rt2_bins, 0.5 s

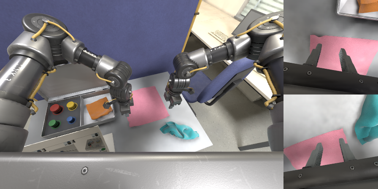R 438 -168 99, 0 0 -100, -98 -19 0, 42. L 389 87 97, 0 0 -100, 98 19 0, 45. Base. Head 0 56. Camera 121 -1 670, 56 0 -83, 0 -100 0

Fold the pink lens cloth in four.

0 174 133 129 128 128 128 158 173 140 130 128 128 128 158 128 128 128 128 128
